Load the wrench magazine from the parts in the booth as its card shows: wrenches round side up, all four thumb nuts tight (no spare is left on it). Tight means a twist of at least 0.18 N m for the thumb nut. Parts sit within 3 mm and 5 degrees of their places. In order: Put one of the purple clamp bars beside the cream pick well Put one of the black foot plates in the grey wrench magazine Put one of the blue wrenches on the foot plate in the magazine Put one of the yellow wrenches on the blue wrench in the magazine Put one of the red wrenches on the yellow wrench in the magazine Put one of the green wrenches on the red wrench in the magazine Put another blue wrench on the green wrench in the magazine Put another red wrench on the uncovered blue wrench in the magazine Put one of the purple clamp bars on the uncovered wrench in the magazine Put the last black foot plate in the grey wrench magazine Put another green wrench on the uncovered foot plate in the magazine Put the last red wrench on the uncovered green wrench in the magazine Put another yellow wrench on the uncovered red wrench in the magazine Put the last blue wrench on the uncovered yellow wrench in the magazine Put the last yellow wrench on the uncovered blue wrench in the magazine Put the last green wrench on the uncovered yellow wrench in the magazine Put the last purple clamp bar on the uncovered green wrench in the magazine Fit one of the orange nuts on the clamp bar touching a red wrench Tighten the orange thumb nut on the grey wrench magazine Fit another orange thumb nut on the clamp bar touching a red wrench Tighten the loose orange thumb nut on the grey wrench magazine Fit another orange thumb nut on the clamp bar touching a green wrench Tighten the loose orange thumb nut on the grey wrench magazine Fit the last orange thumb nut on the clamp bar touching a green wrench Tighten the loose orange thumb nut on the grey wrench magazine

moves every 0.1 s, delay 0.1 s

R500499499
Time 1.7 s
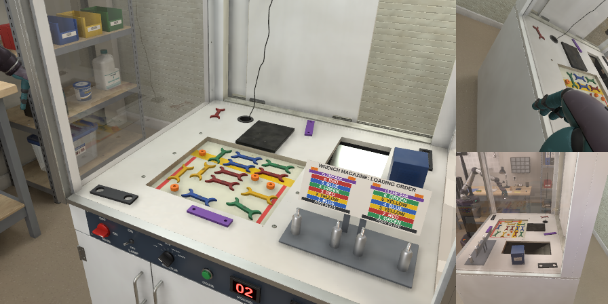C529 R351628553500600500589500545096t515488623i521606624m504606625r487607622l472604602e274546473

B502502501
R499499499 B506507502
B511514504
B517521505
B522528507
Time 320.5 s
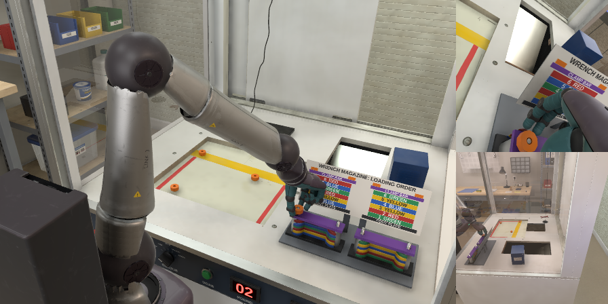C529 R546654448499600499565501576031t515523624i524570625m506570625r490540566l479540559e470548394

R501499500501445500500
R500499500501438500500
R499500499501433500500
R499500498501431500500
R499501497500430501500
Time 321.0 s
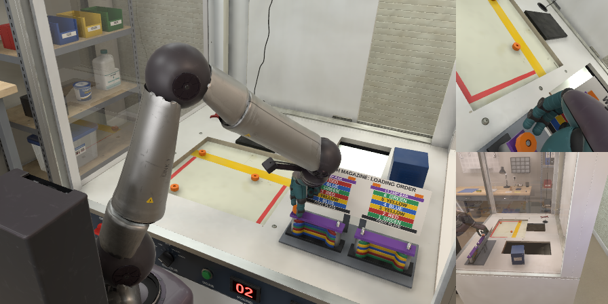C529 R546654449501600500495501600031t515523624i524570625m506570625r490540566l479540559e484552394

R500501497499430501500
R500501497499443501500
R500501498499465501500
hold
hold
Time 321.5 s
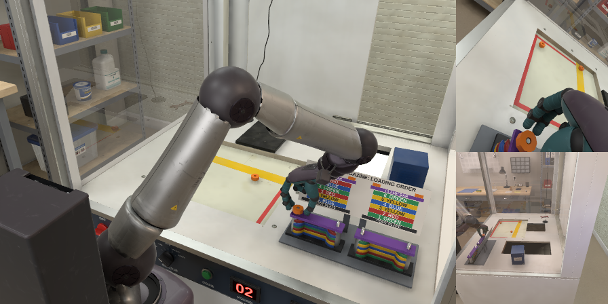C529 R547654448500600501419500558031t515523624i524570625m506570625r490540566l479540559e502562399

hold
hold
Rt500505500i500495500m500496500
R498499499500502500500
Rt500505500i500495500m500496500
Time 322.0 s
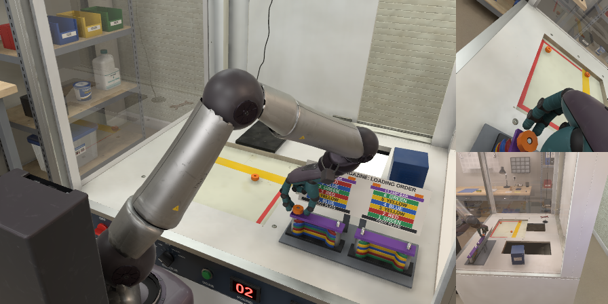C529 R546654448500600500417500555027t515526624i524567625m506568625r490540566l479540559e503563399

R498499499500507500500t500502500i500499500m500499500
R499500500500525500500t501509498i499496499m500497499r500500499
R499500500500547499500t503521493i498491497m500492497r500500497l500500498
R499499500500562499500t503523492i498489496m500491496l501500497
R498499500500568500500t504524491i498488496m500491496r500500497
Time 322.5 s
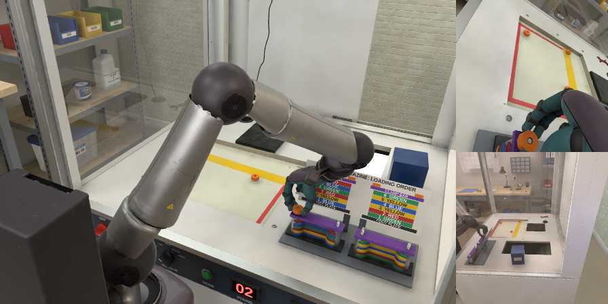C529 R546654448500600499441500581019t514530624i523563625m506563624r490540564l478540558e499559397

R499499501501569500500t504526490i498487496m500490496r500500497l501501498
R499499500501569499500t504529488i498486495m500490496l500500498
R499498500500563499500t505531487i498485495m499489495r500500497l500500498
R499499500500556499500t504528489i498487495m499490496l500500498
R500499500500549499500t505525491i498488496m500491497r500501497l500501498
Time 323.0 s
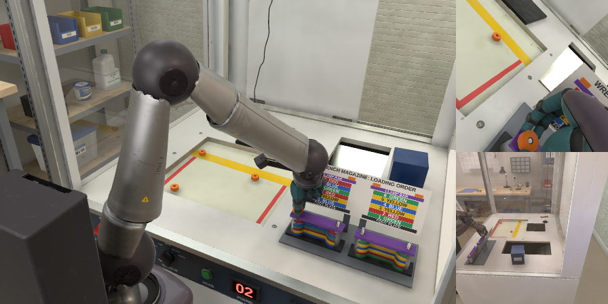C529 R546654448499600499536501593017t513531624i524563625m506563624r490540560l479540554e478550393

R500499500500541499500t505522492i498490496m500493497l500501498
R500499500500533499500t504519493i498491497m500494497l500501498
R500499500500528499500t504516495i498492498m500494498r500501498
R500499500500526499500t504514496i499493498m500496498l500501499
R500499500501526499500t503513496r499501499
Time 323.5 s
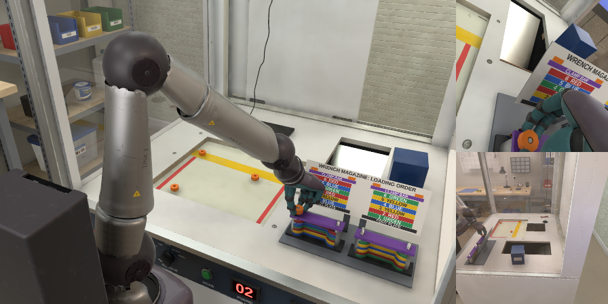C529 R546654448499600499580501560018t514531624i524564625m506564624r490542556l478541551e466548395

R500499501501527500500t503514495i499492497m500495498r499501499
R501499500500529500500t504518494i498490497m500493498e482504527
R501499500500530500500t505523492i498488496m500491496r500501500
R501499500500531499500t506528489i497486495m500488495
R501499500500534499500
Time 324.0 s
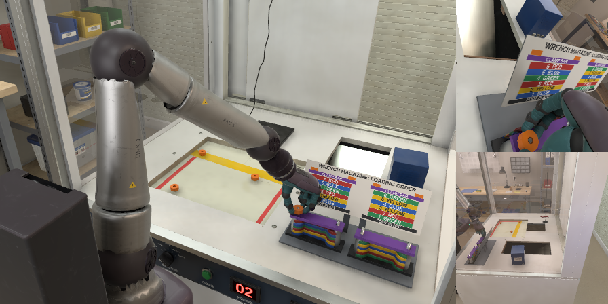C529 R546654448499600500597501523018t514531623i524563625m506563624r490543556l478542551e459549405

R501499500499545500500t506529489i497484495m500487496e476519553
R501499500499555500500t506528489i498485495m500488496
R501499500499553500500
R500499499500546499500t505524491i497489496m499491496
R500499499500539500500t505519494i497491497m499493497
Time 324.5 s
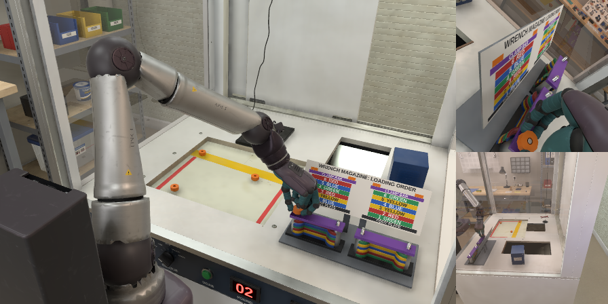C529 R546654448500600500587500451017t513530624i525562625m506563624r490543556l478542551e449559430

R500499499500536500500t506515496i498493498m499495498
R500499498500535501500t506513497i499494498m500496498
R500500498500535501500t505511497
R500500498500535501500i499494498m500497498
R500500499500535501500m500497499
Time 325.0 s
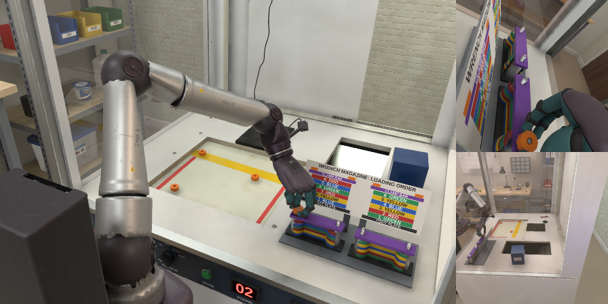C529 R546654448501600500555499417019t514529624i524563625m506563624r490543556l478542551e450567442

R500499499500535501500t504515496i498493498m500495498
R500499499501535501500t505519494i498490497m500493497
R500500498501535501500t505520494m500492497
R500500498501536501500i498489497m500491497
R500500498501536502500t505519494
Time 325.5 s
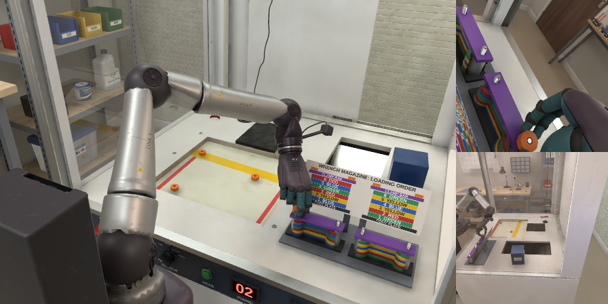C529 R546654448501600500507500400018t514530624i524563625m506563624r490543556l478542551e458576451

R500500498501535502500t505518494m500492497
R499500499501535502500t505516495i498492497m500494497
R499500499500532501500t506514497i498493498m500495498
R499500499500523501500t506512497
Ri498494498m500496498
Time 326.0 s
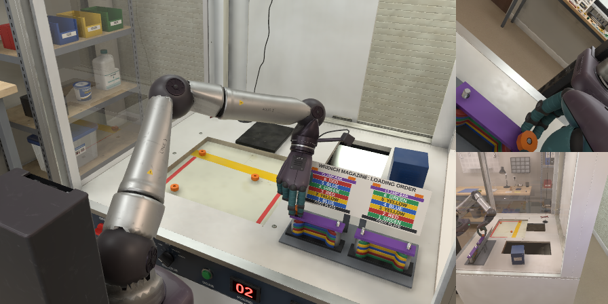C529 R546654448501600499458500409019t514529624i524563625m506563625r490543556l478542551e470583455

R499499499501504501500t505511497m500496499
Rt505510497m500497499
Ri499495499
Ri499494498
R499500499t502505499i499497499m500498499
R499500498500498500500t499500500i499500500m500501500
R499500498500485500500t500498500i500503500m500503500
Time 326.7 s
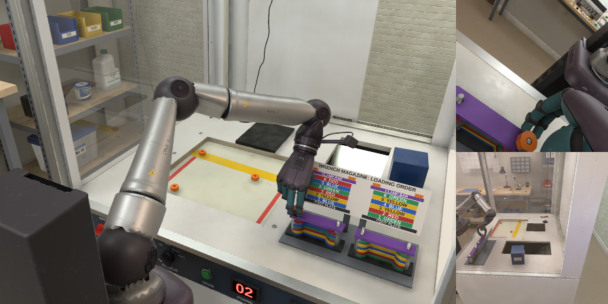C529 R546654448500600500453500412020t515529624i524563625m506563625r490543556l478542551e473585455

R499500499501465500500t500496500i500505500m500505500
R499499499500448500500t501496500i500505500
R500499499500439500500
R500499499499436500500i500502500m500501500r500498503l501498502
R500499500500436500500m500501501r500497504l500499503
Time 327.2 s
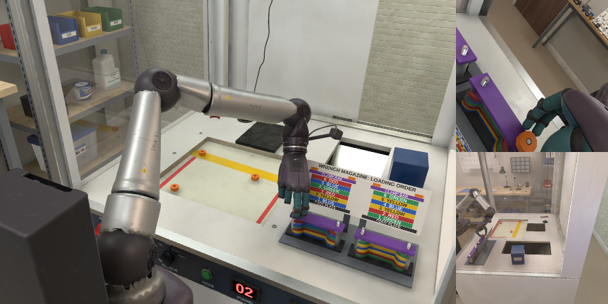C529 R546654448500600500502500400030t515524624i524569625m506568625r490543556l478542551e461577452

R500500500500435499500r500500505l501498505
R500500500500435499500r500500503l500499504
R500500499500435499500t500501500m500501500r500500502
R500500500500436499500r500500502l500500502
R499500500500440499500r500500502
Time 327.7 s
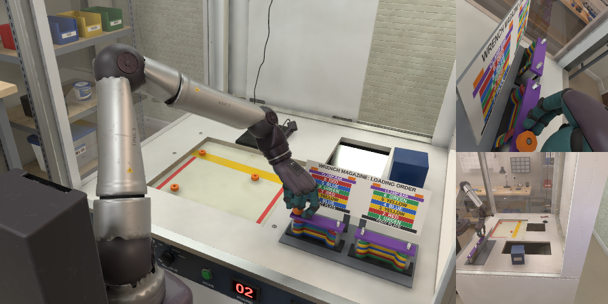C529 R546654448499600500583501445031t515523624i524569625m506569626r490541562l478540557e449560433

R499500500501447499500r500500502l501500502
R499500499501453500500r500500502
R500499499501459499500r500499503
R500498499501466499500r500499502l500500501e521491462
R500498500501470499500
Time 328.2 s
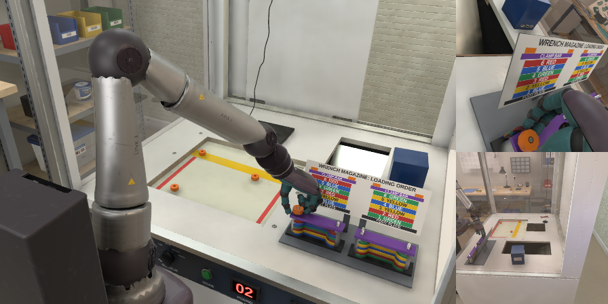C529 R546655448499600499598501520031t515524624i524569625m506570625r490541565l479540559e458549408

R501498500500473500500e517497476
R501499499500473500500
R500499499500472500500
R500499499501470499500
R500499499501469499500
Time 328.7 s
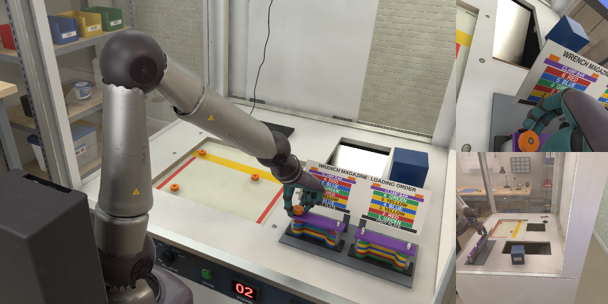C529 R546654448499600499578501562031t515524624i524569625m506570625r490540566l478540560e467548395

R500498500501469500500
R500498500501476500500
R501498500501486500500
R500499499
hold
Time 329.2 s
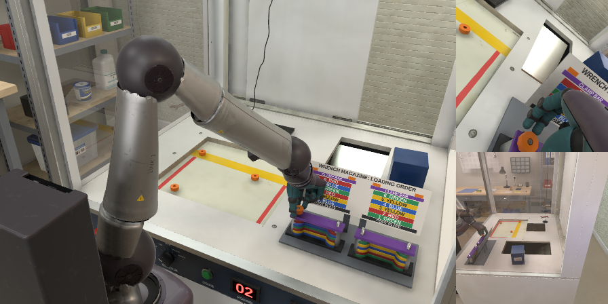C529 R546654448500600500553500585031t515524624i524569625m506570625r490540566l478540560e472548392

hold
R500500499500501500500t500503500i500498500m500497500
R501501499500502500500t500505500i500495500m500495500
R500500499500503500500t500505500m500495500
R500500499500505500500t500505500i500495500m500495500
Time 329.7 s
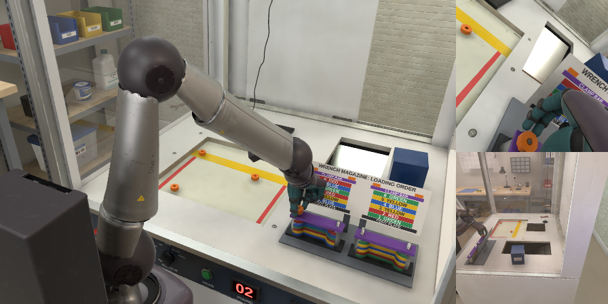C529 R546654448500600500553500585025t515527625i524566625m506567625r490540566l478540560e472548392

R499500499500513500500t501509497i499497499m500497498r500500499l501500499
R499500499500523500500t502522493i498491497m499492496r500500497l500500498
R499500499500529500500t504530488i497487495m499488494l501500497
R500499500500530499500t505531487i498485495m499486494r500500497
R501499500500529499500t508532485i498484494m499484493r500500497l501501498
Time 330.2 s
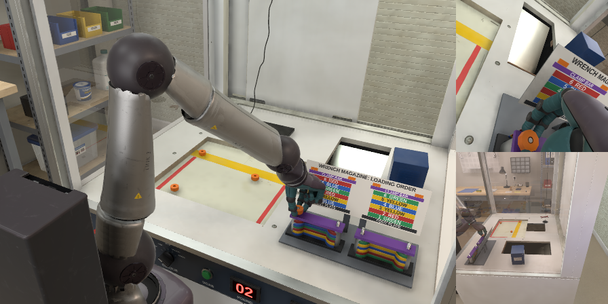C529 R546654448499600500574501568018t512531623i524564625m506564624r490540564l479540557e468548394

R501499500500528500500t508531486r500500497l500500498
R501499500500527500500t509529488i497486495m500486494r500500497l500500498
R501499500500529500500t510526489i497487495m501488494r500500497l500500498e481503527
R501499500500531499500t510522492i497490496m501491496l500501498
R501499500500533499500t510519493i497492497m500492496r500501498l500501498
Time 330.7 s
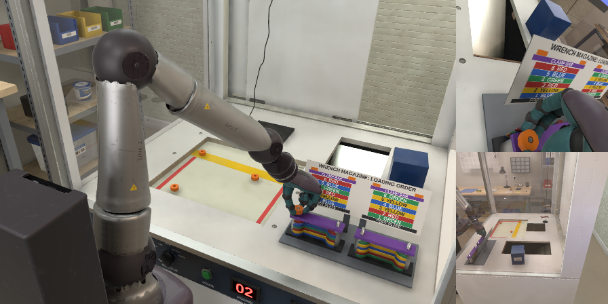C529 R546654448499600500595501532017t510532623i525563624m506563624r490540559l479540554e461548402

R501498500500534499500t511518494m500492497r500501498l500501498
R501498500500535499500t510518494l500501498
R501498499500535500500t510522492i498490497m500490496r499501499e484515539
R501498499500535500500t509524491i498489497m500489495
R501498498500535500500t509526490i498488496m499488494r500501499
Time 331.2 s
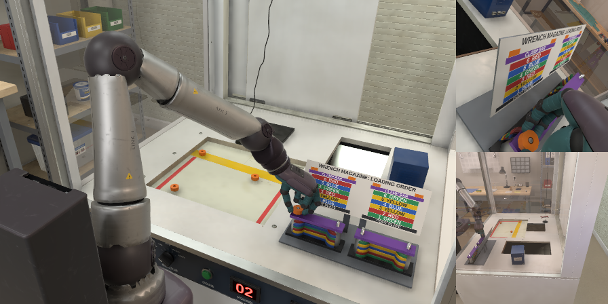C529 R546654448500600500599500483018t513531623i524563624m506564625r490541557l478542551e452553418

R501499498499535500500m499487495r500502499
R501499498499535500500t510525490i497489496
R501499498500535501500m500488495
R501499497500535501500t511524491i497490496m500489495
R501499497500535501500t511523492i497491497
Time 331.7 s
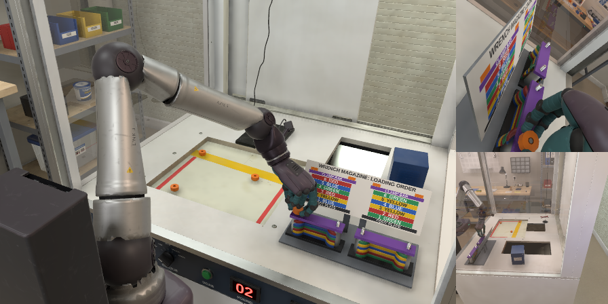C529 R546654449501600500578500437017t512531623i524562624m506564625r490543556l478542551e449561434

R500499497500536501500t511522492
R500499497500536501500t512522492i498492497m500490495
R500499497500536501500t512521493
R499499496500535501500t512520493
R499499496500535501500t513521493
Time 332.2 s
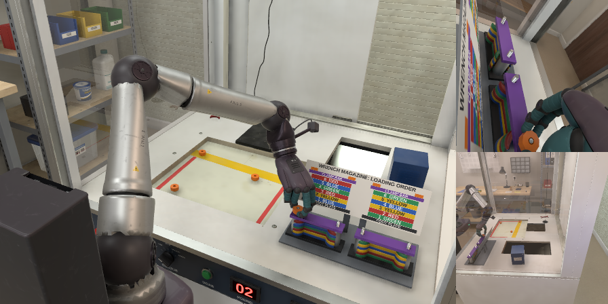C529 R547654449501600500537500407018t511531623i524562624m507565625r490543556l478542551e454570446

R499499496500536501500
R500499497500536501500t514523491
R501500498500536501500t514525491i497490497m499491497
R500500498501535502500
R499500497501535501500t510529488i497488496m499488495
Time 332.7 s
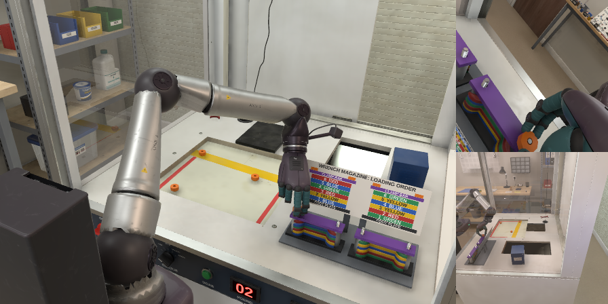C529 R547654448501600499487499401018t515530624i524562624m506564624r490543556l478542551e463579453

R498500497501533502500m499487494
R496501498501524502500t503524490i498491497
R495500500501513502500t497518493i499492497m500485494
Rt492507498i500495499m500490497
Rt491504499i500496499m500492498
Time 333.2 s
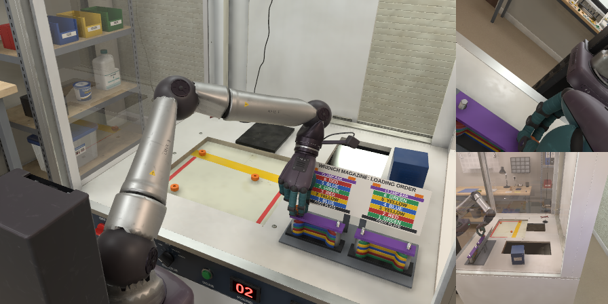C529 R547654447501600499453500412000t527547618i522557623m506561623r490543556l478542551e473584454

Rt491501501i500497500m500493499
Rt490497502i500499500m500495499
Rt493495502i500499500m500496498
R496501505502498501500t491488503i500505500m500501499r500499502l501499503
R496501505502487501500t490480504i501510501m500507500r500498507l501498507
R497501505501468502500t490477505i501511501m500508500r500498505l500498505
R497502505501451502500t488474506m500507501r500499503
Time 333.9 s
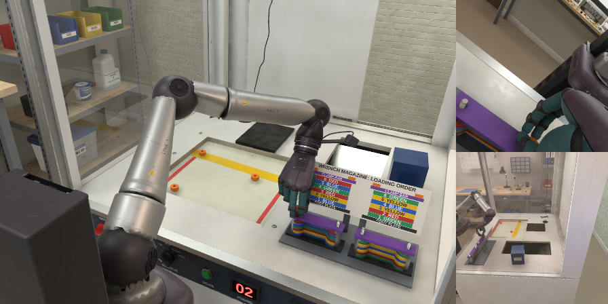C529 R548653447502600499465500406011t526541620i524566625m506567625r490541562l479540557e470582454

R495504504500442502500t486475505r500500502l500500502
R495504503500438502500t485477503r500500502
R498501499500438501500t494495500r500500502
R499500498500438501500t501505500r500500502l500500501
R499501499500438500500t503508500r500500502
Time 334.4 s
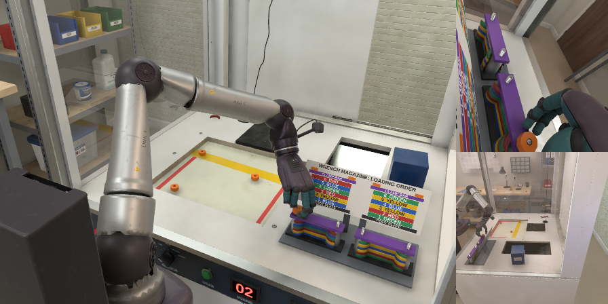C529 R547654448500600500542500409038t511516625i524569625m506570625r490541564l478540558e455572447

R499501500500449500500t503506500
R499501500500468500500l501499501
R499501500
hold
hold
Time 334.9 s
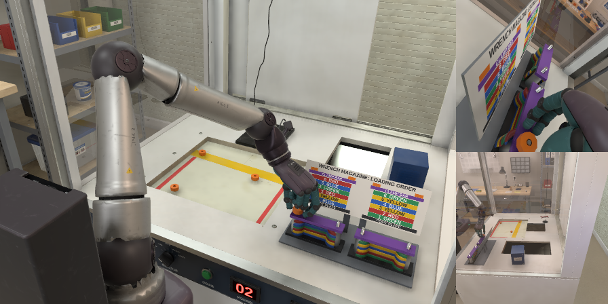C529 R547654448500600500583500445031t515524625i524569625m506570625r490541566l479539560e449560433

hold
hold
hold
hold
R501499498
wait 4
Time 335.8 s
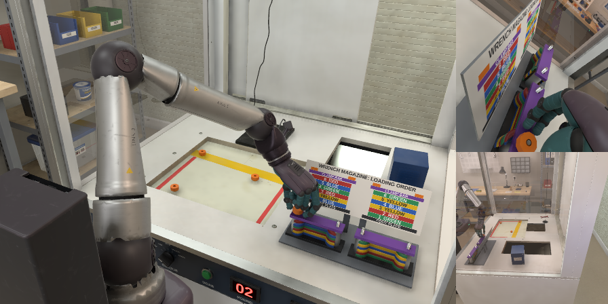C529 R547654448500600500584500445031t515524625i524569625m506570625r490541566l479539560e449560432

R500500499500501500500t500506500i500496500m500495500
R500500499500502500500
R500499499500503500500t500506500i500496500m500495500
R500499499500504500500t500503499i499500500m500499500
R500500499500513500500t501512496i499497499m500496498r500500499l500501499
R500500499500523500500t502522493i499492498m500492496r500500497l500500497
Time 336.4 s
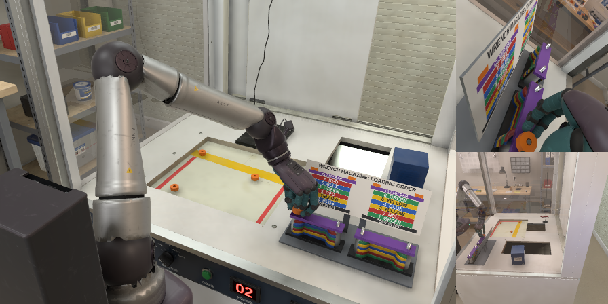C529 R546654448500600500581500442023t514527625i524565625m506565626r490541566l479539560e449561433

R500500499500531500500t504531488i498487496m500487494
R501499498500534500500t505536483i498484494m499484492r500500497l501500497
R501499498500535500500t507534485i498485495r500500497l501501497
R500499497500535500500m499483493
R500499497500535501500t511531488i497487496m500484494r500500497l500500498
